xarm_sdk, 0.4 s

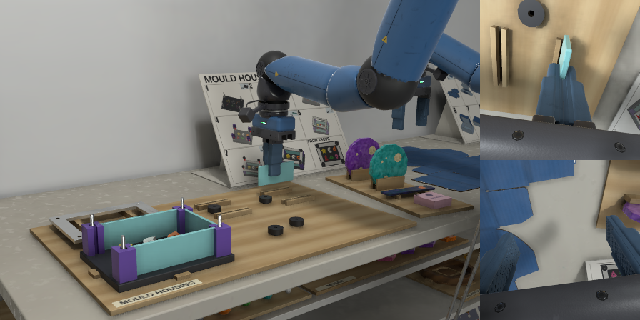R 486 -272 141, 0 0 -100, 0 100 0, 94. L 546 157 67, 0 0 -100, 100 -7 0, 4. Base. Camera -318 960 345, 76 -62 -21, -63 -77 1
right.set_servo_cartesian([485.7, -271.6, 141.2, -180.0, 0.0, -180.0])
right.set_gripper_position(850)
left.set_servo_cartesian([546.0, 157.2, 67.0, 179.9, 0.0, 86.2])
left.set_gripper_position(36)
base.move(0.0, 0.0, 0.0)

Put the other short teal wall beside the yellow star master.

right.set_servo_cartesian([485.5, -271.6, 141.3, -180.0, 0.0, -180.0])
left.set_servo_cartesian([520.9, 224.8, 124.7, 180.3, 0.0, 99.2])
left.set_gripper_position(0)
base.move(0.0, -0.1, 0.0)
